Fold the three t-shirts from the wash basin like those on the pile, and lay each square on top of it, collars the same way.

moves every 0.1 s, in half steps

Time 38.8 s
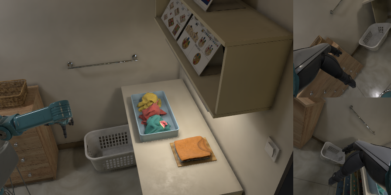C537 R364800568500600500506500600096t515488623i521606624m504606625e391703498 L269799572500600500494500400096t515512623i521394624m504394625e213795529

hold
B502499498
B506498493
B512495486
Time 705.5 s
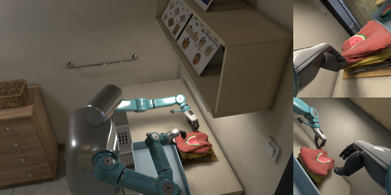C537 R539788527543587526575450544042t515519624i521575625m504576625e514776433 L571820581520594473444534576000t515456623i521449625m504452624e481784606

L497480508
L496482506e495490515
L496482506
L494480507
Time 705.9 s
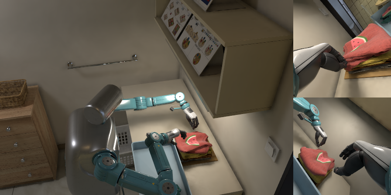C537 R539788527543587526575450544042t515519624i521575625m504576625e514776433 L570815583520594473444534576000t515456623i521449625m504452624e480782609

L495480509m501503498
L495484509
L492488512500498500500
L489490515
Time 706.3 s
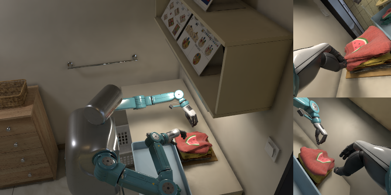C537 R539788527543587526575450544042t515519624i521575625m504576625e514776433 L569812585520594473443534575000t515455623i521449625m504452624e479782611

L488492518500498500500
L489492515500498500500
L488494513500496500500
L488494513
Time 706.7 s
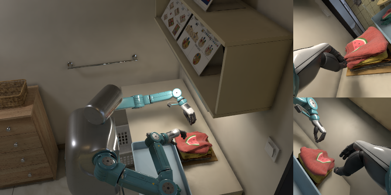C537 R539788527543587526575450544042t515519624i521575625m504576625e514776433 L567811588520594473442534574000t515455623i521449625m504452624e476783615

L487494516500498500500
L487492516500498500500
L488492518500496500500
L491494515
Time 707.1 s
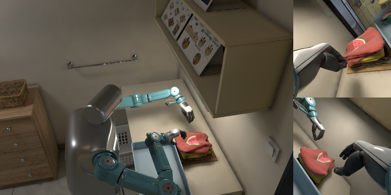C537 R539788527543587526575450544042t515519624i521575625m504576625e514776433 L564809592521594474440534573000t515455623i521449625m504452624e472783618

hold
L498500501
hold
hold
R500506485495488504500t500499500
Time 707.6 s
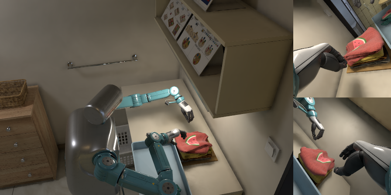C537 R539788527543587526575450544042t515519624i521575625m504576625e514776433 L563809593521594474440534573000t515455623i521449625m504452624e472783619

R500510468490476508500t500498500i500501500m500501500
R499512460489470509500
R495514461491468510500t500498500i500502500m500502500
R497512465491470510500
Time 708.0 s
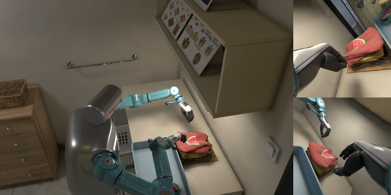C537 R538790520533591527567458561045t515517624i521576625m504577625e510773420 L563809592521594474440534573000t515455623i521449625m504452624e472783619

R500510463491470510500t501498500i500502500m500502500
R500512463489470511500
R498512464489470511500i500502500
R497514467491470510500t500499500m500501500
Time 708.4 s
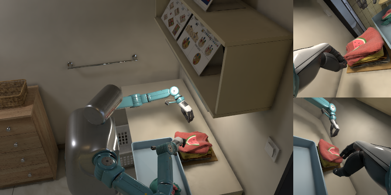C537 R537793513522594526557466575048t515515624i521578625m504579625e505768410 L563809592521594474440534573000t515455623i521449625m504452624e472783619

R497514467490470508500t500499500
R498516468490468506500
R496520469489466504500t500498500i500501500m500501500
R497524471490464502500
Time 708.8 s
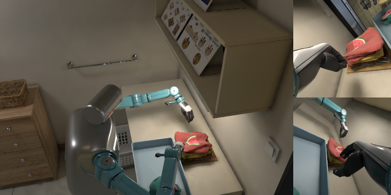C537 R536797505510597522537476590050t515514624i521579625m504579625e501765405 L563809593521594474440534573000t515455623i521449625m504452624e472783619

R498524473490464502500i500501500m500501500
R498524473490464502500i500501500e499498498
R496524474490464502500t500499500i500501500m500501500
R496524474489464500500
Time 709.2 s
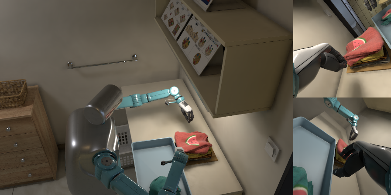C537 R536802499504598517513482598052t515513624i521580625m504580625e501765404 L563809593521594474440534573000t515455623i521449625m504452624e472783619

R497524475489464500500t500499500i500501500m500502500
R496524474490464502500i500501500
R496524474490464502500t500499500i500501500
R497524475490464502500i500501500
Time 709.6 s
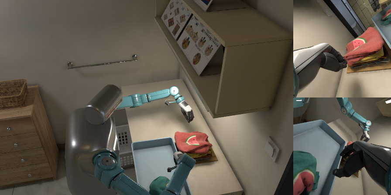C537 R534807494500599511487489599054t515512624i521581625m504582625e502767406 L563809593521594474440534573000t515455623i521449625m504452624e472783619

R495528478490464502500
R496534484491470499500
R498540490490476497500
R499544492490478496500
